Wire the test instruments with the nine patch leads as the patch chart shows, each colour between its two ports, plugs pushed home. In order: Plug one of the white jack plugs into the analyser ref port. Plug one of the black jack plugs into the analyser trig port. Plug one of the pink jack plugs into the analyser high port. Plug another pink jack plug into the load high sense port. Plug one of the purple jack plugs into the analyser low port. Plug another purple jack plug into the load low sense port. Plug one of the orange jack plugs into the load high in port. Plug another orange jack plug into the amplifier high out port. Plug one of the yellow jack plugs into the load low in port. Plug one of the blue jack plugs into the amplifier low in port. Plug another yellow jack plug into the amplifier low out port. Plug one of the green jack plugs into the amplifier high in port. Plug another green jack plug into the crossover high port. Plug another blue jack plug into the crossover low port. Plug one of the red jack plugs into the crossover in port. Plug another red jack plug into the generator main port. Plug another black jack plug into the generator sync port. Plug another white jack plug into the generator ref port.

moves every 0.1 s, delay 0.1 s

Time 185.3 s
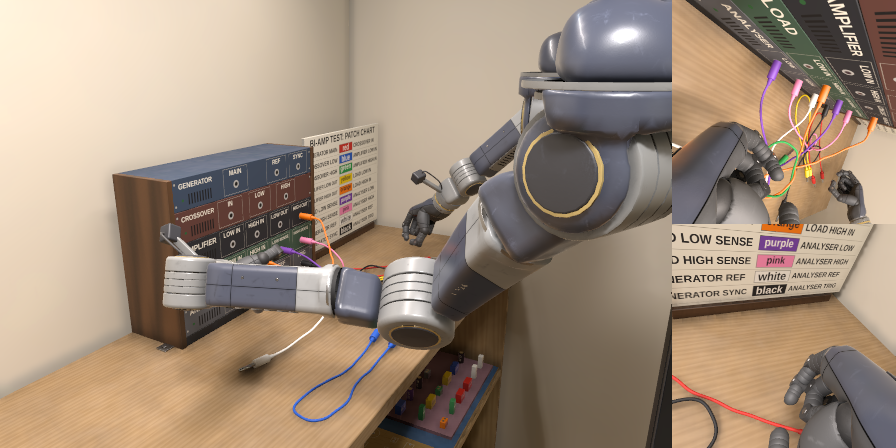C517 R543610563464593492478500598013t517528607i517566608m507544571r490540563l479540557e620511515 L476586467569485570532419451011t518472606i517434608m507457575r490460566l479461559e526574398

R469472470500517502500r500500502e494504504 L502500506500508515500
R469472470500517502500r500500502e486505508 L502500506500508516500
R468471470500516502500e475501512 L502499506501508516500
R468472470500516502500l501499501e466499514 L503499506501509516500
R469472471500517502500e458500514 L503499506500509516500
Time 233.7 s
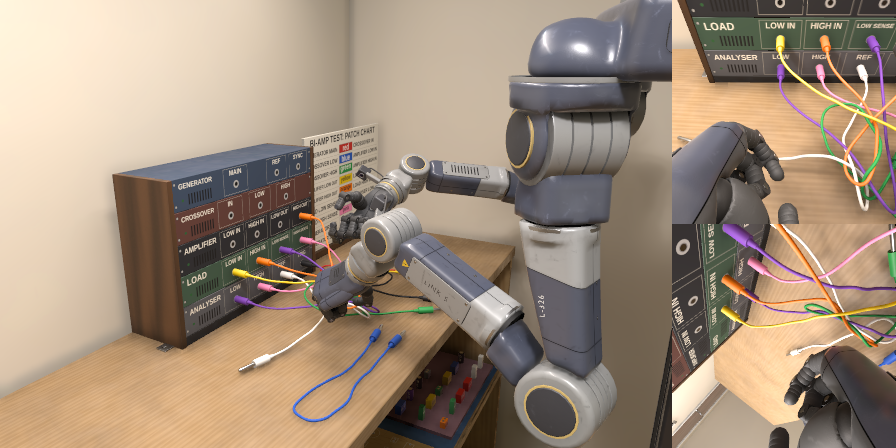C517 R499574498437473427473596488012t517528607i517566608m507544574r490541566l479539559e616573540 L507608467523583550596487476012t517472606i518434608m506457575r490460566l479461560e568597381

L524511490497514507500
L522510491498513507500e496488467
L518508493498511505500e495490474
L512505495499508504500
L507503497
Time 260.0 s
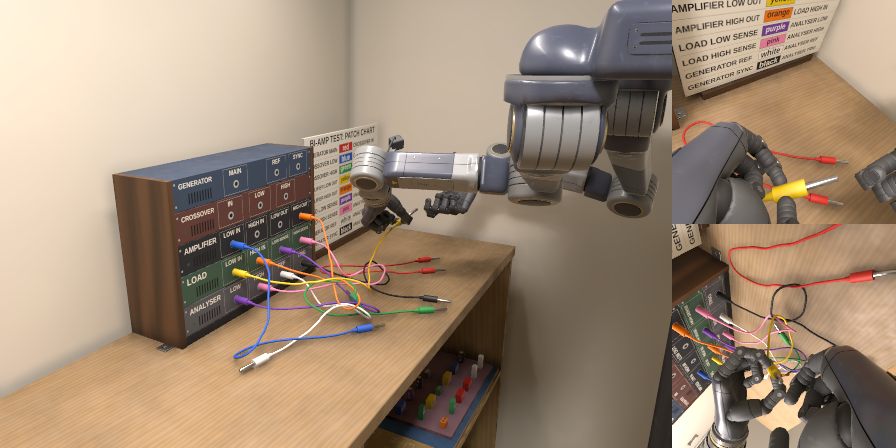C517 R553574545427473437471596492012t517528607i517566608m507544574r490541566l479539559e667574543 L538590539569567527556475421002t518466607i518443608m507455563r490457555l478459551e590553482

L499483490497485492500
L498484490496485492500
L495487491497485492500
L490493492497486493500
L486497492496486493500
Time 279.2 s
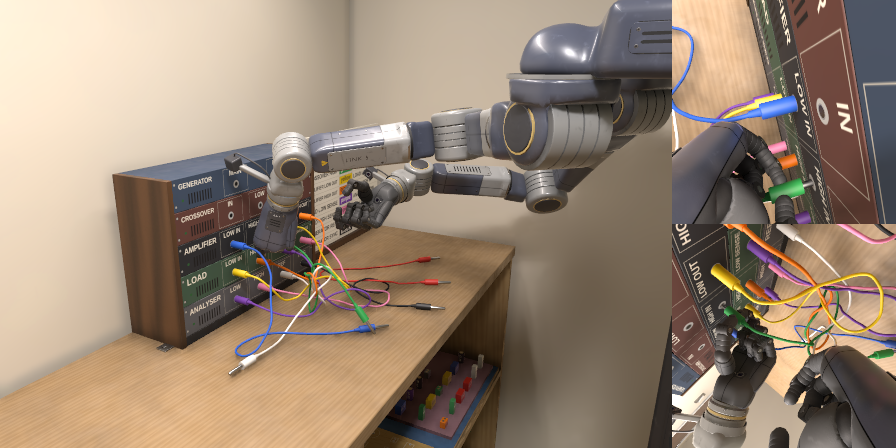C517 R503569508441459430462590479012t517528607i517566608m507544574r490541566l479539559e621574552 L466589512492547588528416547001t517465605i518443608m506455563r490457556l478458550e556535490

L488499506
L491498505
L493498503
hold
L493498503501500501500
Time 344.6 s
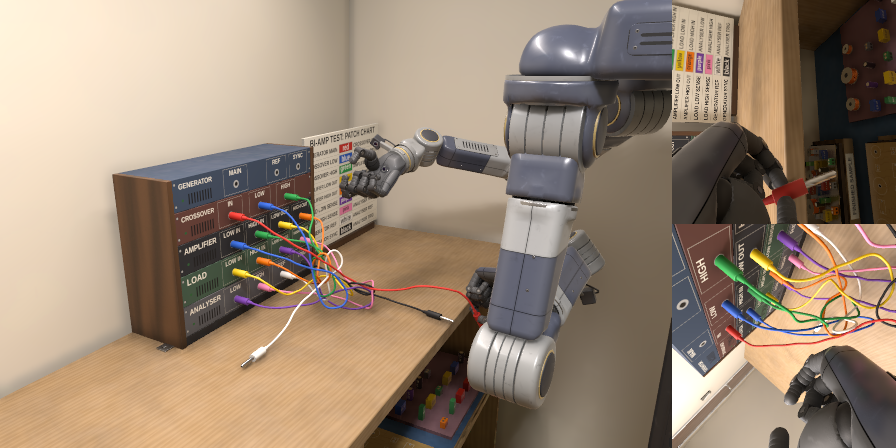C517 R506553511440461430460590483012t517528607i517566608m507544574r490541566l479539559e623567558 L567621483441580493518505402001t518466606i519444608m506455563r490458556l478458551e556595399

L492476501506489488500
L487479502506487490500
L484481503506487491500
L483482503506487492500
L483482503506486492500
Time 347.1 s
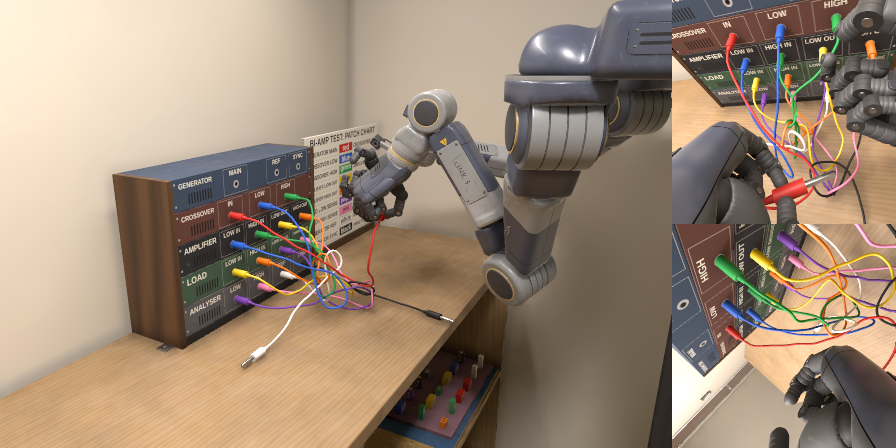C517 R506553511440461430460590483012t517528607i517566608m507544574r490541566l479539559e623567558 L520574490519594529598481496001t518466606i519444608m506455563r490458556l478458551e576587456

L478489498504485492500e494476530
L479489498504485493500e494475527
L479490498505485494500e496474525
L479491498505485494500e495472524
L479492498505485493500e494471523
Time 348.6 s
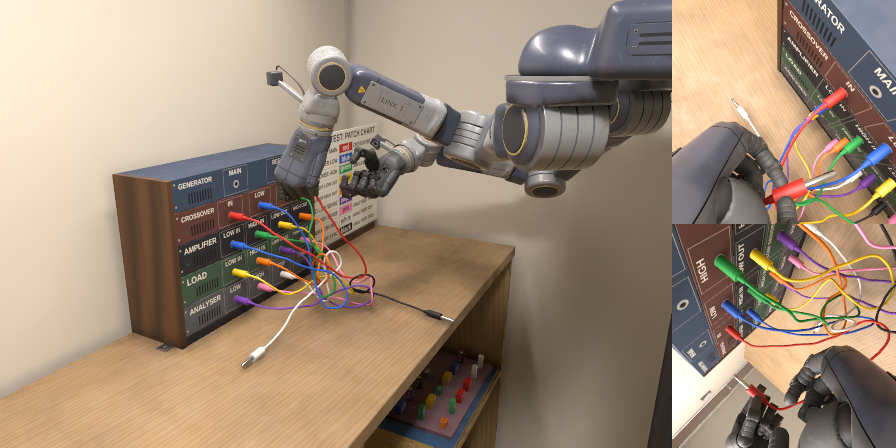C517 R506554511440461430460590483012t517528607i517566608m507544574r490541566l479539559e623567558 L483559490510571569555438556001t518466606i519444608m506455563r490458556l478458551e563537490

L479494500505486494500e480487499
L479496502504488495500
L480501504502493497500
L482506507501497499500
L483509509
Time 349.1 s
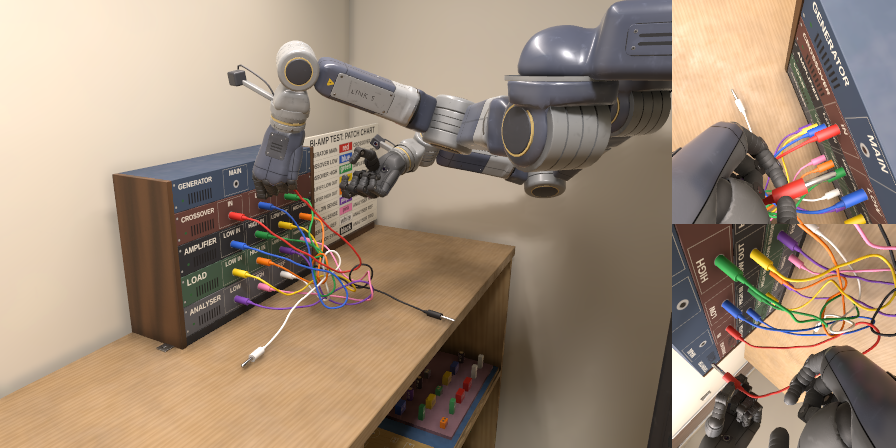C517 R506553511440461430460590483012t517528607i517566608m507544574r490541566l479539559e623567558 L471558492502566575536430561001t518466606i519444608m506455563r490458556l478458551e554530490

L486508508
L492505504
hold
hold
hold
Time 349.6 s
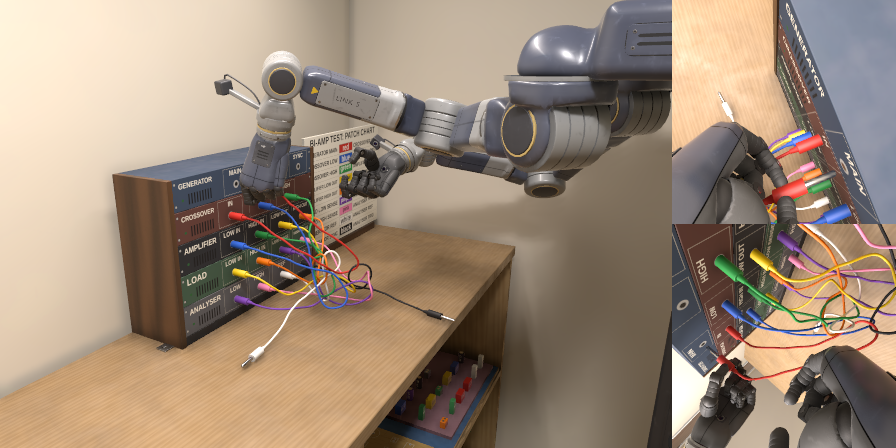C517 R506553511440461430460590483012t517528607i517566608m507544574r490541566l479539559e623567558 L466561495501566575536429561001t518466606i519444608m506455563r490458556l478458551e549531489

hold
L500499499
L499499499
L497499500
L496499501
L496500501
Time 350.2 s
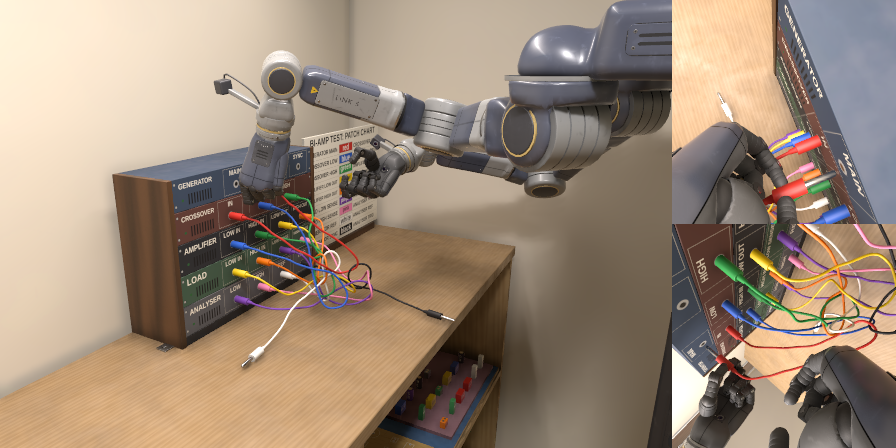C517 R506553511440461430460590483012t517528607i517566608m507544574r490541566l479539559e623567558 L465561496501566575536430561001t518466606i519444608m506455563r490458556l478458551e549531489

L496500501
L496499501
L497498500
L498498500501499501500
L498497500502497502500
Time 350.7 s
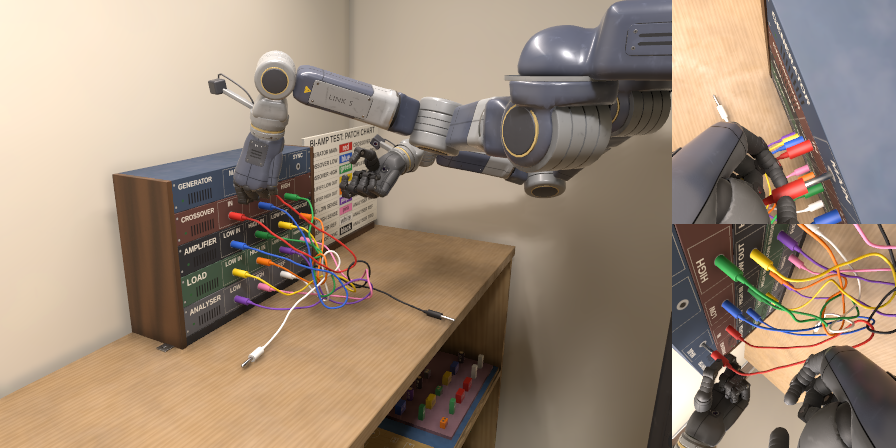C517 R506553511440461430460590483012t517528607i517566608m507544574r490541566l479539559e623567558 L463561497501566575536430561001t518466606i519444608m506455563r490458556l478458551e547531488

L498498500503495503500
L497498500503495505500
L497499501503495505500
L497499501503495505500
L498499501502496503500
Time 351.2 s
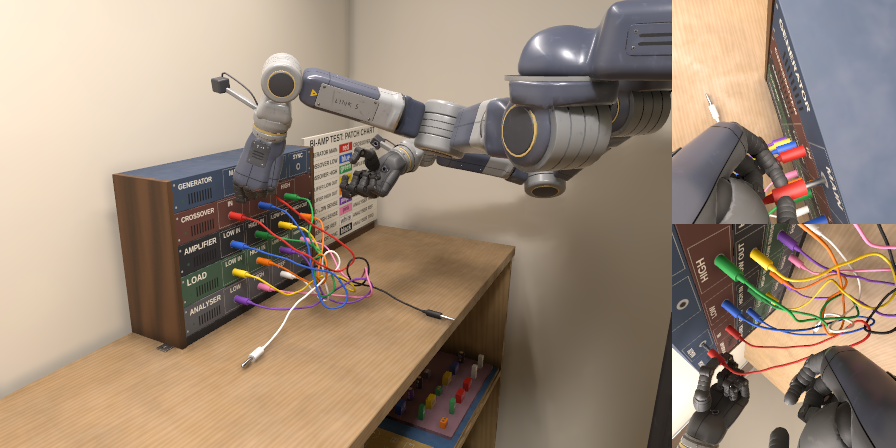C517 R506553511440461430460590483012t517528607i517566608m507544574r490541566l479539559e623567558 L461560497491562578536429561002t517466606i518444609m506455563r490458556l478458551e550532489

L498499501
L498499501500500501500
hold
hold
hold
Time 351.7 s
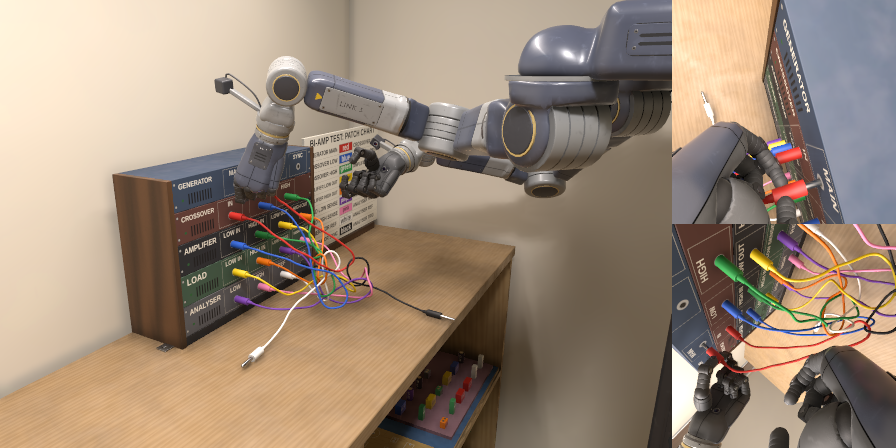C517 R506554511440461430460590483012t517528607i517566608m507544574r490541566l479539559e623567558 L460561498487560579535429561002t517466606i518444609m506455563r490458556l478458551e551533489

L498498500
L496498501500500501500
L493498502
L491499504
L489499506e491496498
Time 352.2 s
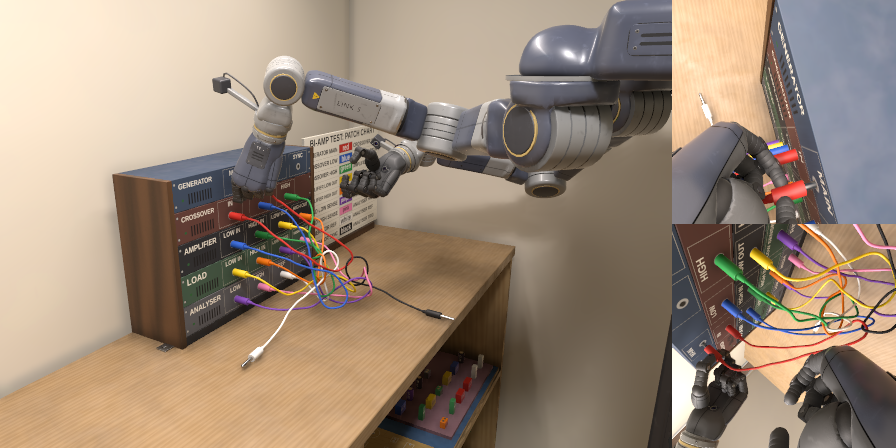C517 R506553511440461430460590483012t517528607i517566608m507544574r490541566l479539559e623567558 L459560499486561578536429561002t516466606i518443609m506455563r490458556l478458551e550533489

L488499507e491495498
L488499507e492497498
L490499505e492498498
Le495497499
hold
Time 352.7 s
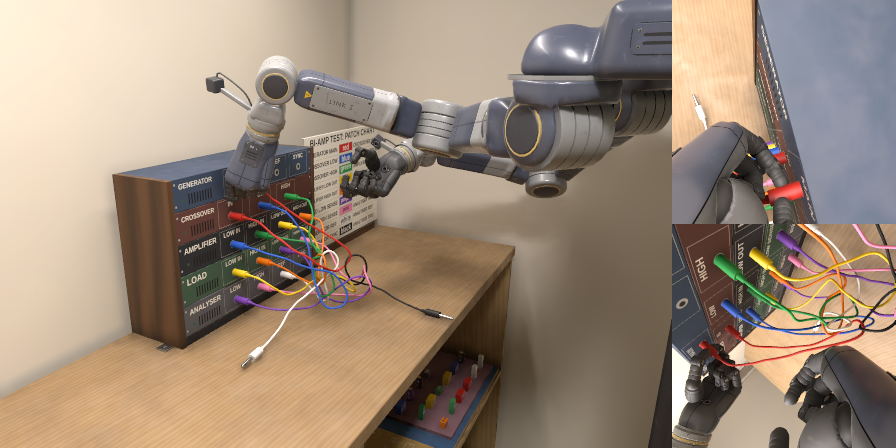C517 R506553511440461430460590483012t517528607i517566608m507544574r490541566l479539559e623567558 L456560500486561578535429561001t514465606i518443609m506455563r490458556l478458551e548532488

hold
R500504499502497503500 L496499502
R502507499505495506500 L498499500t504487493i503514491
R505510498506493508500 L499499500t501496498i501505497
R507512497507491510500 Lt500501500i500499500
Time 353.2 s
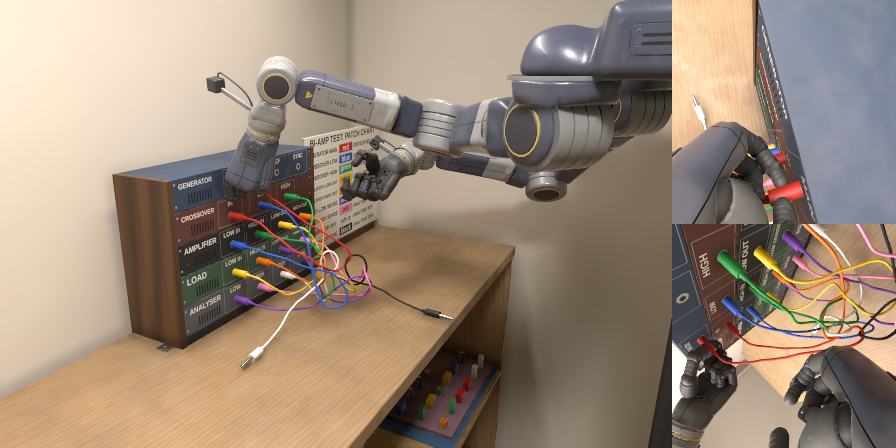C517 R507555511447461425456588485012t517528607i517566608m507544574r490541566l479539559e623569557 L456560500486560578536429561001t514465606i518443609m506455563r490458556l478458551e548532488

R508512497508490512500 Lt500503500i500498500
R508512498509490512500 L498499499500501500500t500504500i499497500
R508512498509490512500 L500493491t500505502i499497500
R509512497508490512500 L504485482501501499500t501506501i499492499m500501505r500500503l500502504
R509511496508490512500 L509480480506503498500t503502500i500494499m500501506r500501503l500501503
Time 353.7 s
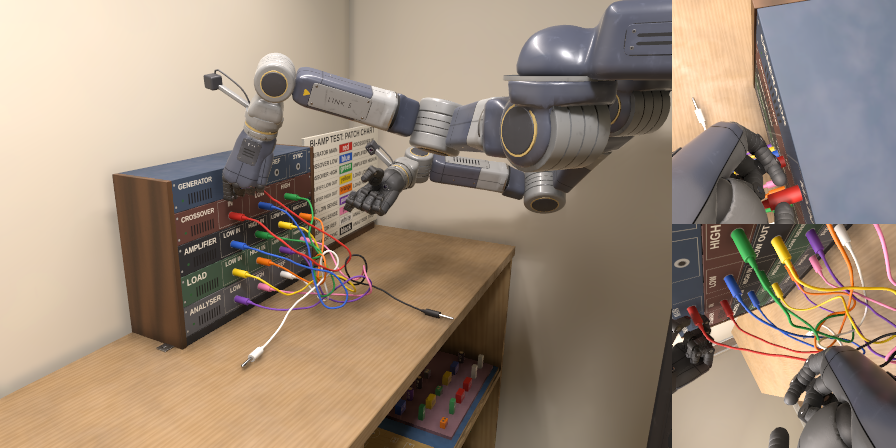C517 R512563510471464411440579488012t517528607i517566608m507544574r490541566l479539559e622574552 L455558498486560579536429561009t514470607i518439609m506455563r490458556l478458551e547531488

R509511496508490512500 L514479482511505496500i500497499m500500506r500502507l501502506
R508511497508490512500 L516480484514506494500m500500506r500500504l500501503
R508512497509490512500e491495502 L517481487515506493500m500500505r500501503l500500503
R508512497509490512500 L517483492514506494500m500500504r500500502l500500502e493471496
R508511497508490512500 L518487496514507494500e496469496
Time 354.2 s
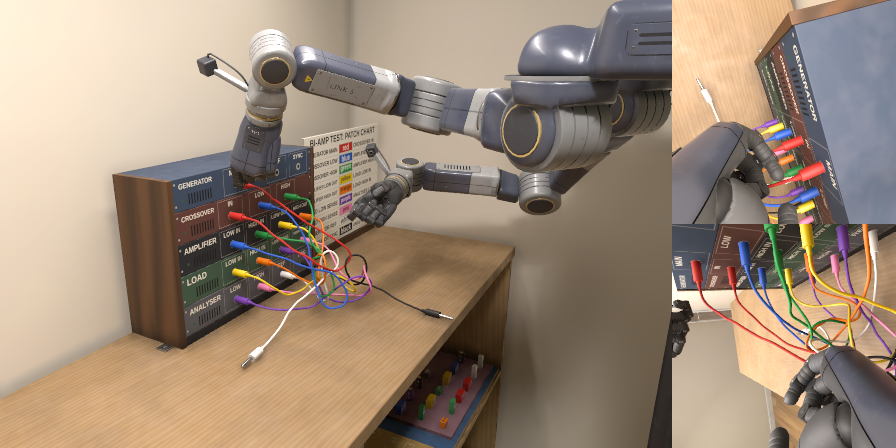C517 R517569508494473404426566486012t517528607i517566608m507544574r490541566l479539559e618574551 L463547491498544590534416542012t517472606i518434608m506456572r490459562l478460557e543522487

R509511497508490512500 L521491502514507494500r500500502e500470496
R509511497509490512500 L523496509514506494500r500500502l501500501e504472496
R508511497509490511500 L524499513514506494500e505472495
R508511496508490511500 L524499514514507494500e504478496
R509511496508490512500 L524499515514507494500e502488497
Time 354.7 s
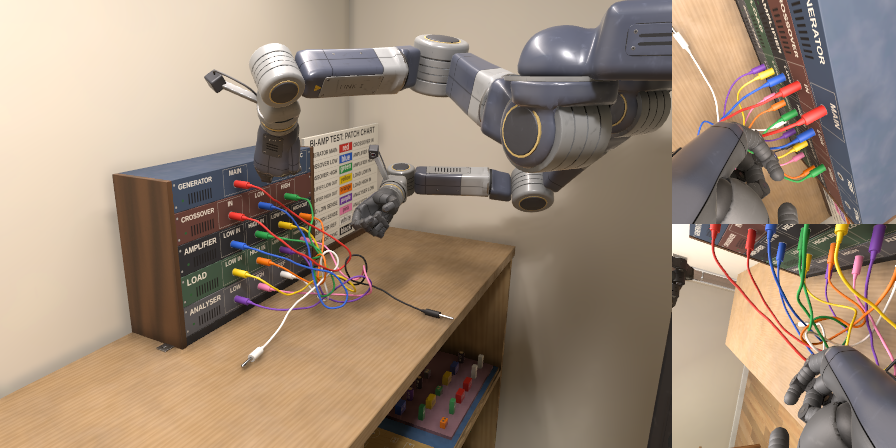C517 R523577507519492402416550479012t517528607i517566608m507544574r490541566l479539559e614573551 L476542495514514598526404510011t517471606i518434608m506456574r490459565l479460559e545505485

R509511496508490512500 L523500515514506494500
R509510497509490512500 L523500514514506494500
R509510496509490512500 L524499515515506494500
R509511495508490512500 L524499515515506494500
R510511496508490511500 L524500515514507494500e501497500
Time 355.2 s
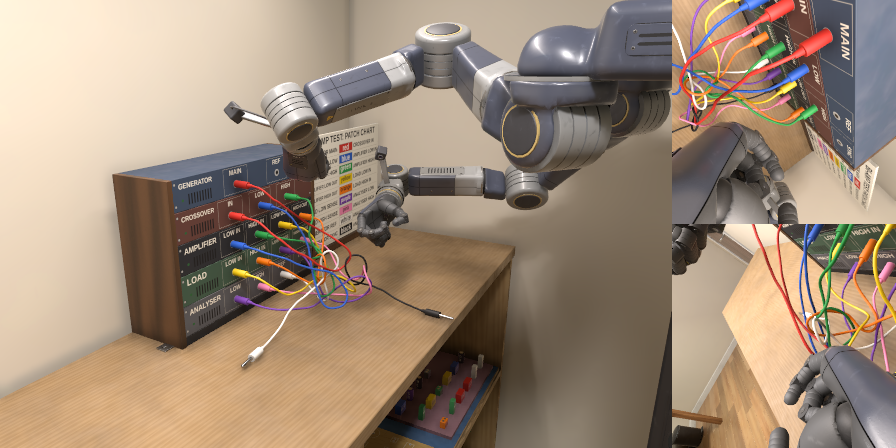C517 R528585505537514408411533469012t517528607i517566608m507544574r490541566l479539559e610571551 L489541504525484595514403480011t517471606i518434608m506456574r490459565l479460559e546501484

R509510496508490511500 L523500514513507494500e498493497
R509511495509490512500 L522499513513506494500e497494497
R508511495509490512500 L517499510510504496500e498496498
R507512496508490512500 L513500507507503497500e498497498
R506513496508490512500 L507500504e498498498
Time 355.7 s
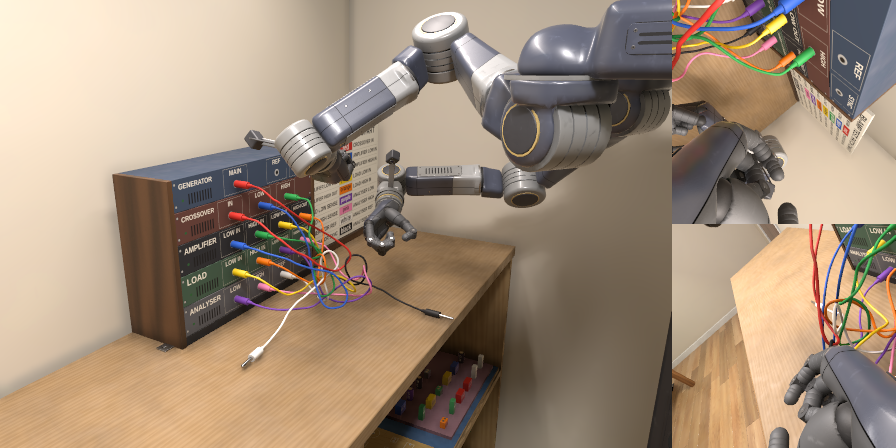C517 R533592504548538421412519456012t517528607i517566608m507544574r490541566l479539559e609570551 L501540511532460586502409458011t517472606i518434608m506456574r490459565l479460559e546498483

R505513497508490512500
R505513497508490512500 L501499499
R505513496509490511500
R505514496509490511500
R506514496508490512500
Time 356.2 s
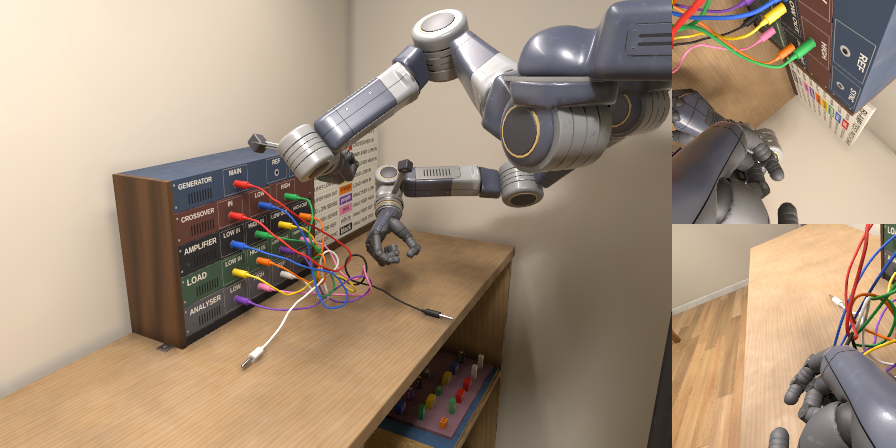C517 R536600503551558437419509443012t517528607i517566608m507544574r490541566l479539559e607570550 L502540512532458585501410456011t517472606i518434608m506456574r490459565l479460559e546497483

R506514496508490512500e501498501
R506513497508490512500 L501499499501500500500
R506513497508490512500
R506514496508490512500
R506514496508490512500
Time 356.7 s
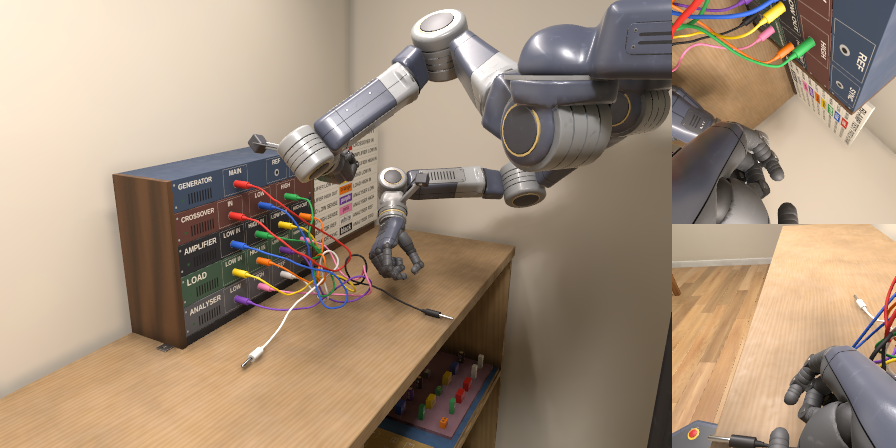C517 R539610502545579459432501427012t517528607i517566608m507544574r490541566l479539559e608570550 L502540512532458585501411455011t517472606i518434608m506456574r490459565l479460559e546497483

R505513496508491511500
R505510497506493508500
R504506498504495506500
R502503499
R501501499501499501500
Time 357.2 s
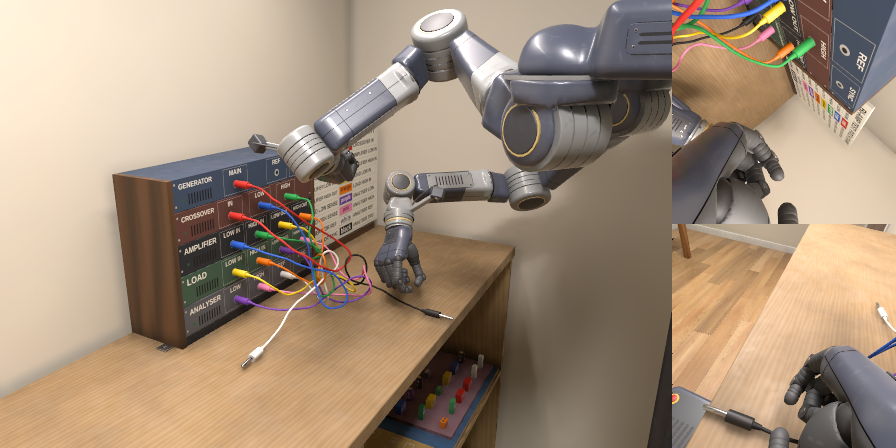C517 R540616502536590474443499418012t517528607i517566608m507544574r490541566l479539559e610572550 L502540512532458585501411455011t517472606i518434608m506456574r490459565l479460559e546497483

hold
hold
R506504495
R512510491
R516514489500499500500e511508498
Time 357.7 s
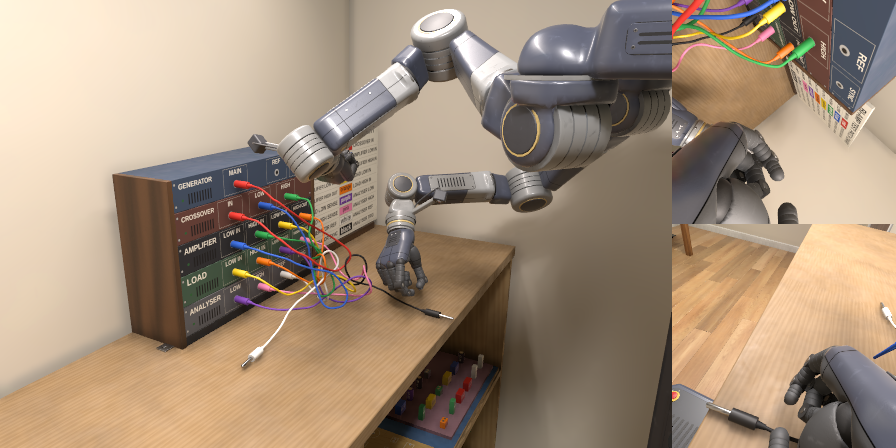C517 R542618500536590475443499418012t517528607i517566608m507544574r490541566l479539559e611573549 L502540512532458585501411455011t517472606i518434608m506456574r490459565l479460559e546497483

R516516488e511507498
R512516491
R507514494
R504512497501500499500 L500500499
R501510499
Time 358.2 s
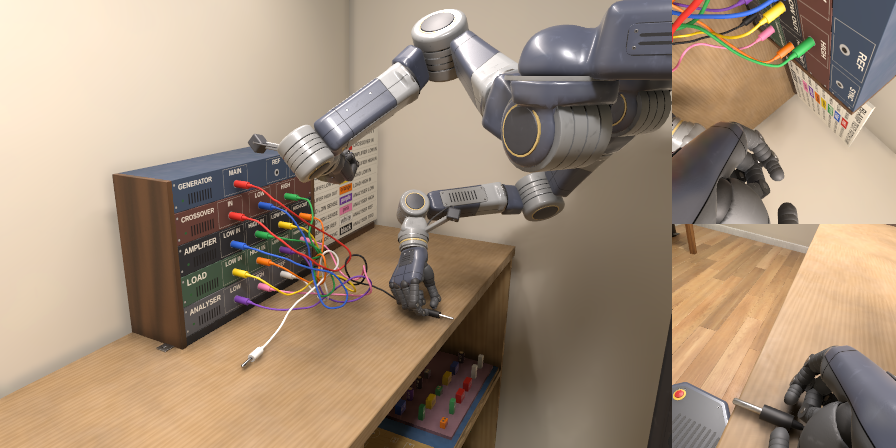C517 R548626496536590475444500417012t517528607i517566608m507544574r490541566l479539559e617577547 L502540512532458585501411455011t517472606i518434608m506456574r490459565l479460559e546497483

hold
R501502500
Rt500505500i501495500
hold
hold
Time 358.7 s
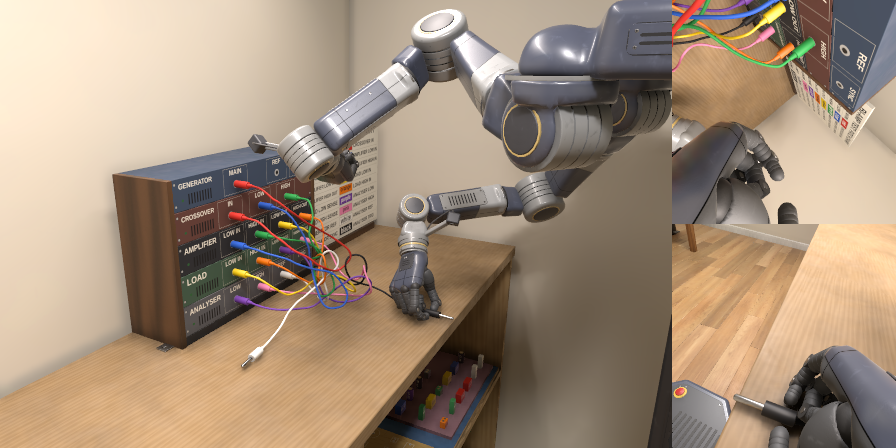C517 R548628496536590476444500417009t518529606i518564608m507544574r490541566l479539559e617578547 L502540512532458585501411455011t517472606i518434608m506456574r490459565l479460559e546497483

Ri500495500
Rt499502500
Rt499502500i500496500
Rt499501499i500498499
Rt500508496i501492496m500500498r500500498l500500498
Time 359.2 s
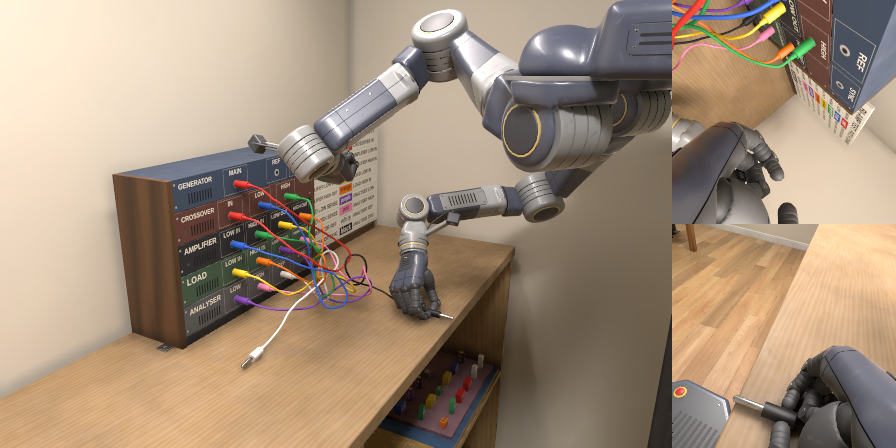C517 R548628496536590476444500417004t518532606i518559607m507544574r490541566l479539559e617578547 L502540512532458585501411455011t517472606i518434608m506456574r490459565l479460559e546497483

Rt501514492i503487492m500500497r500500497
Rt501517491i503484491m500500497l501500497
Rm500500497r500500497
Rm500500497r500500497l501501497
Rm500500497
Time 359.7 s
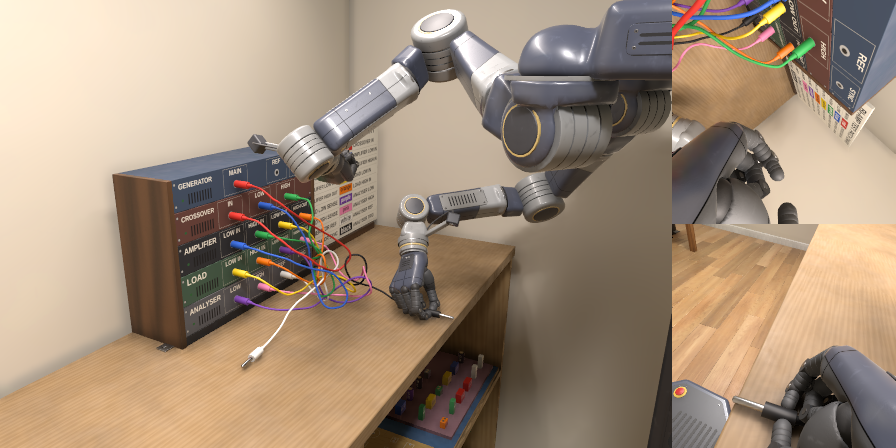C517 R548628496536590476444500417001t518534605i519557607m507544570r490540562l479539556e617578547 L502540512532458585501411455011t517472606i518434608m506456574r490459565l479460559e546497483

Rm500500497r500500497l500500498
Rm500500497l500500498
R500494499
R499483500m500500497r500501497l500501498
R497473502499502500500t502514493i502486492
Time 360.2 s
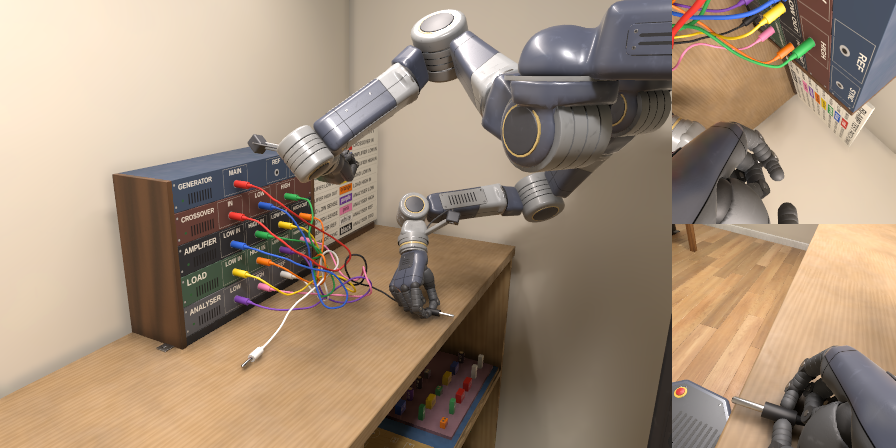C517 R548627496537590476444501417001t518535605i519557607m507544566r490540559l479540553e617578547 L502540512532458585501411455011t517472606i518434608m506456574r490459565l479460559e546497483

R494467505498507498500t501510495i501490494m500501498l500501498
R492469507498511495500t501506497i501493497m500501498r500501498
R491476508497514494500l500501499e500492508
R491481508497516494500r499502499
R492482508497516494500i501492496
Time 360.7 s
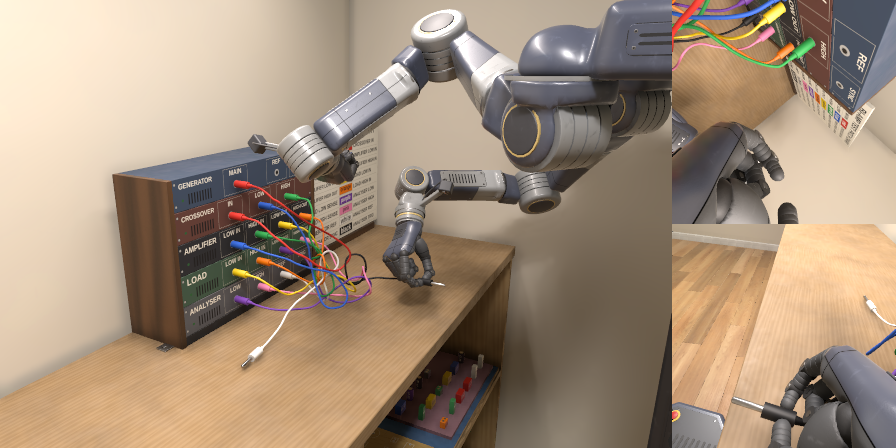C517 R544611500537586465429502429002t518534606i519558608m507545562r490542556l478541551e617574551 L502540512532458585501411455011t517472606i518434608m506456574r490459565l479460559e546497483

R492482507497516494500
R492483507497516494500
R493483507497516495500
R493483507497516495500
R492483507497516494500
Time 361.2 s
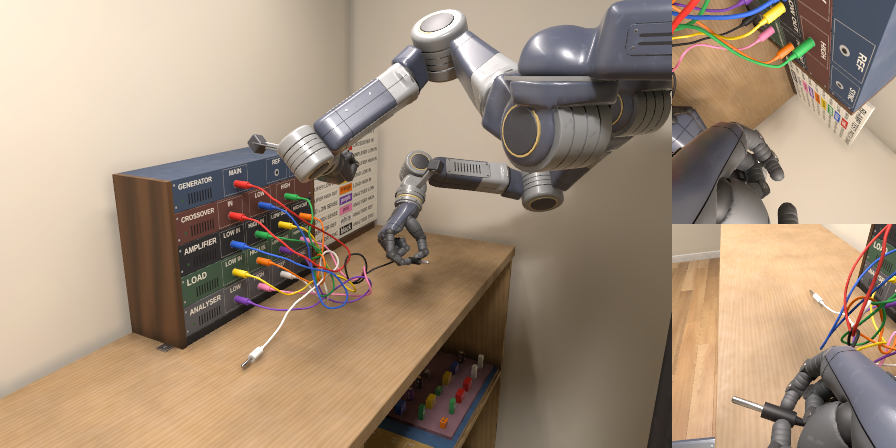C517 R539601503533580449411507454002t518534606i519557608m507545562r490543556l478542550e620573552 L502540512532458585501411455011t517472606i518434608m506456574r490459565l479460559e546497483

R492483507497516494500e503494506
R493483507497516494500
R493482507497516494500
R493482507497516494500
R493483507497516494500
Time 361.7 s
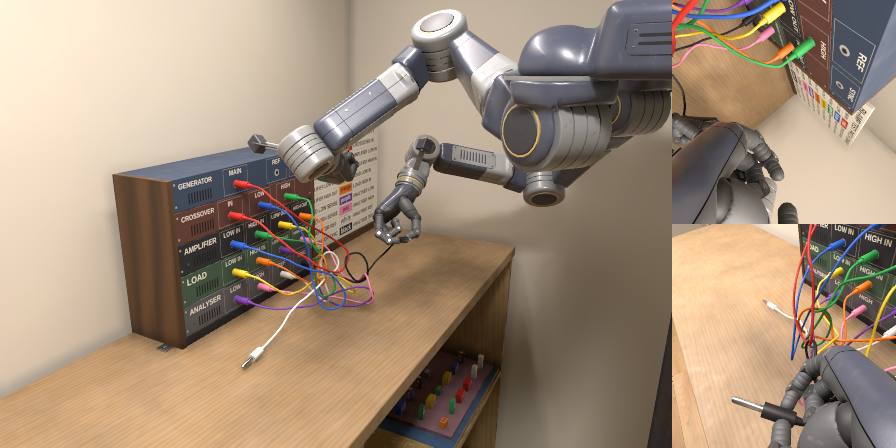C517 R534591507524573436403517483002t518534606i519557608m507545562r490543556l478542550e622571555 L502540512532458585501411455011t517472606i518434608m506456574r490459565l479460559e546497483

R493483507497516494500
R492482507497516494500
R493482506497516495500
R493483506497516494500e500490507
R493483506497516494500
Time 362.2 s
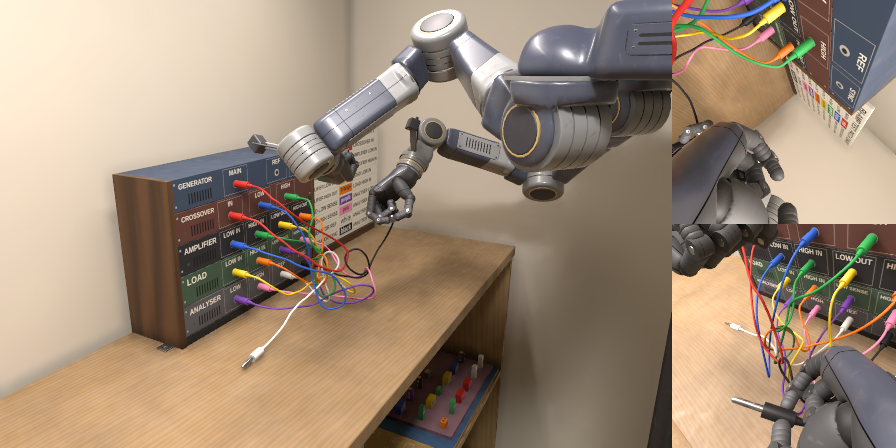C517 R529581511510567426405527512002t518534606i519557608m507545562r490543556l478542550e622568557 L502540512532458585501411455011t517472606i518434608m506456574r490459565l479460559e546497483

R493483506497516494500
R493482506497516494500
R493482506497516494500
R493482506497516494500
R494482505497516494500
